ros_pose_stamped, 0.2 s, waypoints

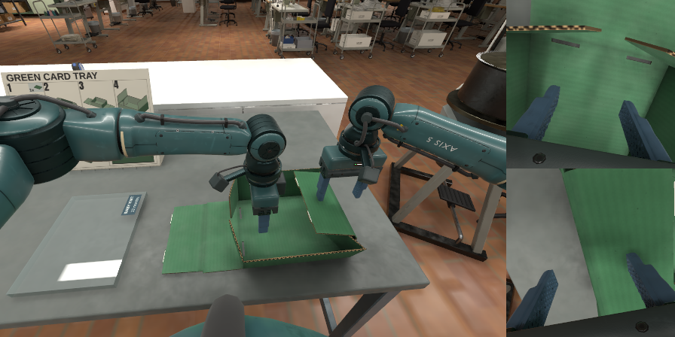R 441 -237 109, 0 1 -100, -1 100 1, 76. L 428 -57 76, 3 0 -100, 100 1 3, 66. Base. Head -6 41. Camera 112 -8 490, 75 -7 -66, -10 -100 0
right_pose: {position: {x: 0.4408, y: -0.2369, z: 0.1090}, orientation: {x: -0.005, y: 1.000, z: 0.004, w: 0.001}}
right_gripper: {position: 0.0762}
left_pose: {position: {x: 0.4275, y: -0.0566, z: 0.0755}, orientation: {x: 0.703, y: 0.710, z: 0.011, w: 0.014}}
left_gripper: {position: 0.0662}
base: {forward: 0.0000, left: 0.0000, turn_left: 0.000}
head: {pan: -0.099, tilt: 0.721}

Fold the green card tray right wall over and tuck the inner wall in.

right_pose: {position: {x: 0.4409, y: -0.2387, z: 0.1045}, orientation: {x: -0.003, y: 1.000, z: -0.002, w: -0.001}}
right_gripper: {position: 0.0760}
left_pose: {position: {x: 0.4186, y: -0.0588, z: 0.1039}, orientation: {x: 0.703, y: 0.711, z: 0.022, w: 0.021}}
left_gripper: {position: 0.0437}
base: {forward: -0.0001, left: 0.0001, turn_left: 0.000}
